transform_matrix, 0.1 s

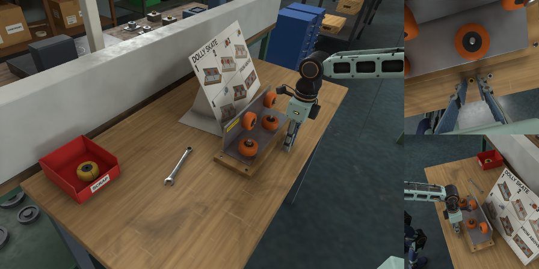R 264 -507 22, 0 0 -100, -35 -94 0, 28. Camera 408 220 615, 16 -74 -65, -97 -25 5
matrix: 0.937 -0.349 -0.003 0.264 -0.349 -0.937 0.000 -0.507 -0.003 0.001 -1.000 0.022; gripper: 0.028

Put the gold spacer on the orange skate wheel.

gripper: 0.012
